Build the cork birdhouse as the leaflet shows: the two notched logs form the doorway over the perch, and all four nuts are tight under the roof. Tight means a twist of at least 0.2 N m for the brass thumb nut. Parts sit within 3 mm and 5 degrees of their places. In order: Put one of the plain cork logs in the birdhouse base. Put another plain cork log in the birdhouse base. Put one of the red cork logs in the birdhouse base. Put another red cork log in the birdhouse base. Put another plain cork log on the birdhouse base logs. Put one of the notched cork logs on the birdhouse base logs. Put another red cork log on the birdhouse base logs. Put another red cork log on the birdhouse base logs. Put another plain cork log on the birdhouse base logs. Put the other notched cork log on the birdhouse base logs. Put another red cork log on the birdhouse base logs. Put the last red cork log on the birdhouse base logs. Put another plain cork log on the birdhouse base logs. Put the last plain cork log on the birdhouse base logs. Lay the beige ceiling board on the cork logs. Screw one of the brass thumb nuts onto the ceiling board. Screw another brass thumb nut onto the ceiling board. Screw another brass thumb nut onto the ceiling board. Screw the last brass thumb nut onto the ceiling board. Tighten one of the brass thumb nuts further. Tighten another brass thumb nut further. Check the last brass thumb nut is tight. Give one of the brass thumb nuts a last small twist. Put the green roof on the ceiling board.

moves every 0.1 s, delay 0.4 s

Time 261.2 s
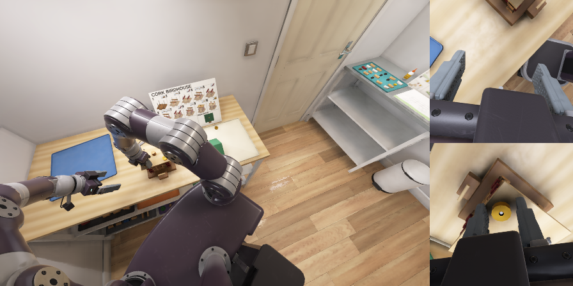C558 R411692333500600500401500513040e448577317 L386672306528588539581500442094e405570253 E448559

R501499499500501500481
hold
hold
R501499500500500501492
R501499500500504501500
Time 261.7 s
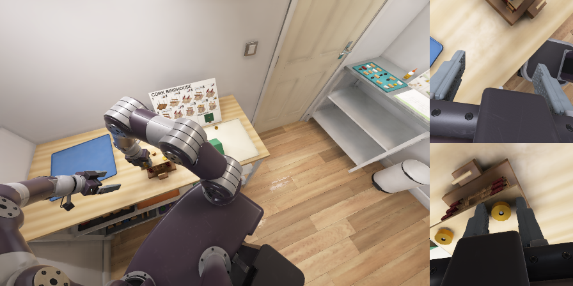C559 R411691333500600500400500494040e448577317 L386672306528588539581500442094e405570253 E448559

R501499499500525500500
R501500499500547500500
R501500499500556500500
R501500499500557500500
R501499499500558500500
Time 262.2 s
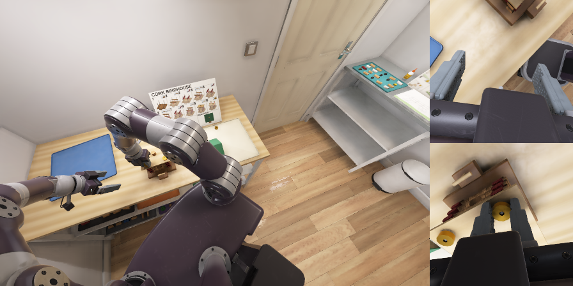C558 R411691333500600500401500511025e448577317 L386672306528588539581500442094e405570253 E448559

R501499499500558500500
R501499499500558500500
R501500499500558500500
R501500499500558500500
R501500499500558500500
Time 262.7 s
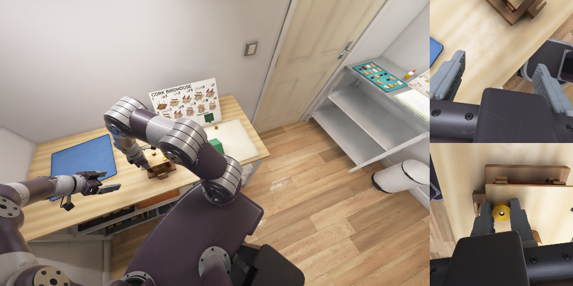C559 R411692333500600500465500594025e448577316 L386672306528588539581500442094e406570253 E448559

R501500499500558500500
R501500499500558500500
R501500499500558500500
R501500499500558500500
R501500499500559500500
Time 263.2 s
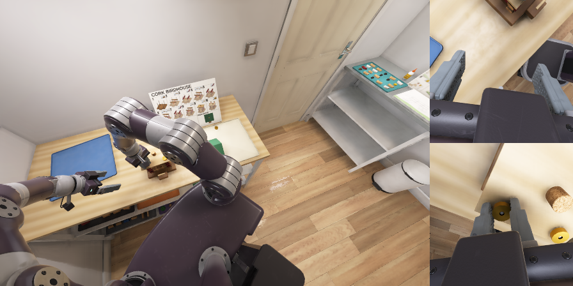C559 R411692333500600500569500572025e448577316 L386672306528588539581500442094e405570253 E448559

R501500499500558500500
R501500499500558500500
R500500499500559500500
R500499499500558500500
R500499499500554500490
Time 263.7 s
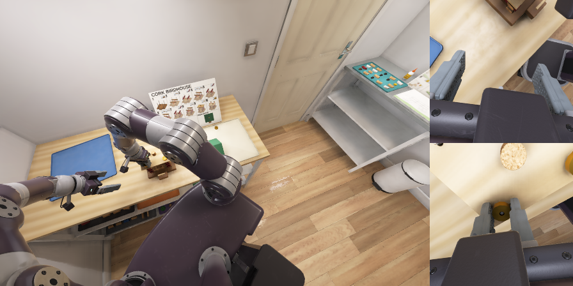C559 R411692334501600500598499480025e447577317 L386672306528588539581500442094e405570253 E448559

R501499499501533501500
R501499499501514500500
R501499499500517500500
R501499499500530500500
R501499499500536500500
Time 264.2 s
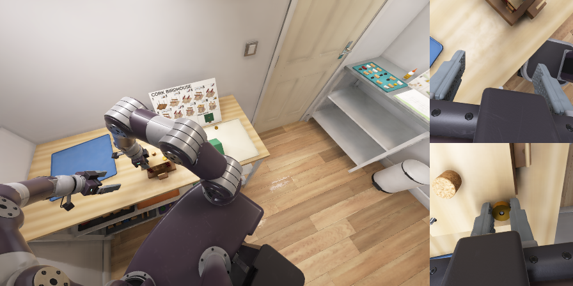C559 R411692333500600499532499405025e448577317 L386672306528588539581500442094e405570253 E448559

R501499499500533500500
R500499499500521500500
hold
hold
hold
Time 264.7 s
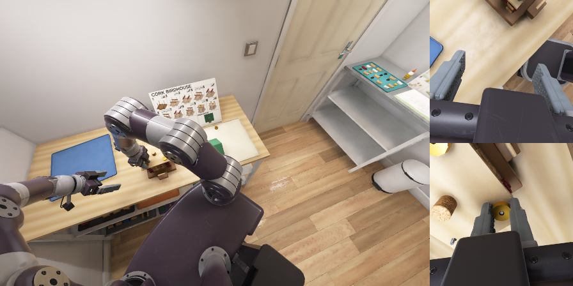C559 R411692333500600500479500402025e448577316 L386672306528588539581500442094e406570253 E448559

R501499499500500501515
hold
hold
hold
R504489503500497500500
R509471509500491500500
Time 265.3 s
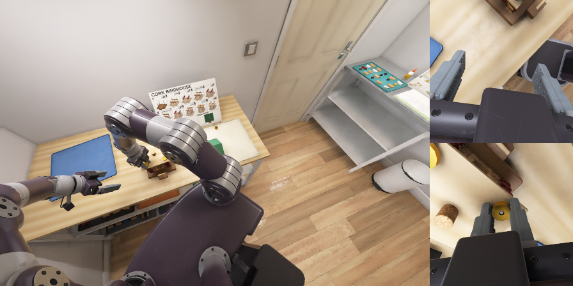C559 R411692333500600500473500404039e448577317 L386672306528588539581500442094e405570253 E448559

R518469520500480500500
R529484533500467499500
R534497541500459499496
R535502544500457500500
R535503544500457500500
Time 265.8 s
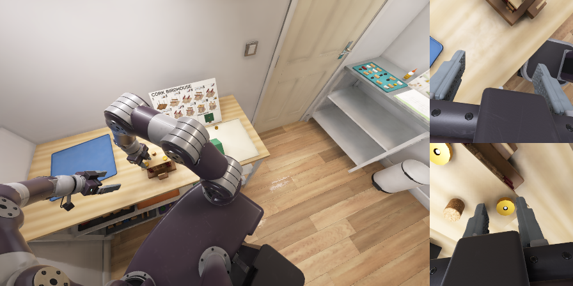C558 R414684336499600500483500401040e453570318 L386672306528588539581500442094e406570253 E448559

R536504542501457499500e516503529 Le500502500
R536507541501457499500
R535511541501457500500
R533516539501459500500
R534520537501460499500
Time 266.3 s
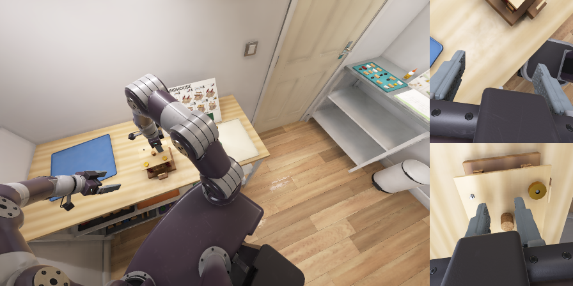C559 R432683359499600499557500418036e463569333 L386672306528588539581500442094e405570252 E448559

R534523537501460499500
R532525538501461500500
R531526538501461500500
R532524538501461500500
R530523534501464500500
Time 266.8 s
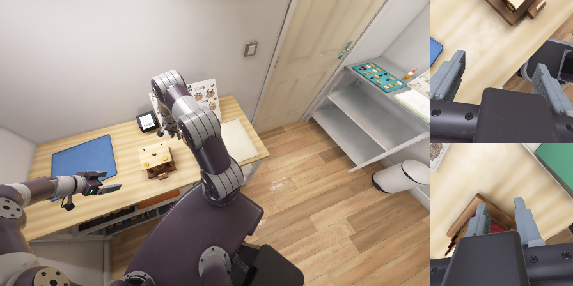C559 R450692381500600499599500484036e473580348 L386672306528588539581500442094e405571252 E448559

R524522528502469500500
R516519519502478499500
R509516509501489499500
R504511503501496500500
hold
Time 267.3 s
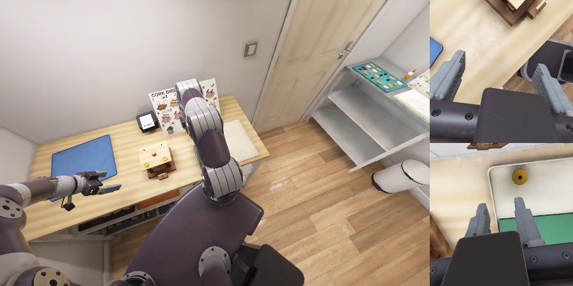C559 R466706401499600499585501552036e483597360 L386672306528588539581500442094e405571252 E448559

hold
hold
hold
hold
R500499498
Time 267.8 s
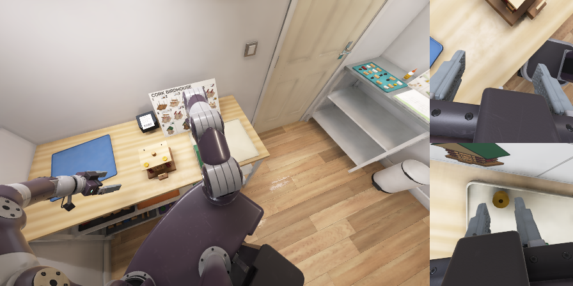C559 R470713405500600500576500565036e485603361 L386672306528588539581500442094e405571252 E448559

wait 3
R499504498
R498511498
R499515499
R500514500
R501509499
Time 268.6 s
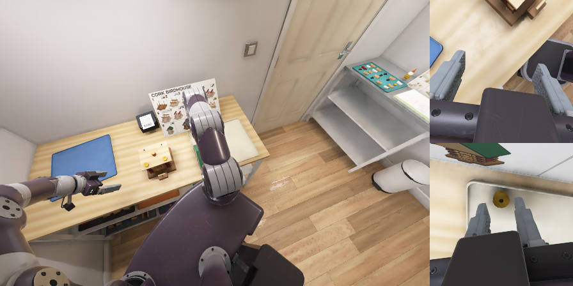C559 R470713405500600500576500565036e484604361 L386672306528588539581500442094e405571252 E448559

R501504499
hold
R501504499499499500465
hold
hold
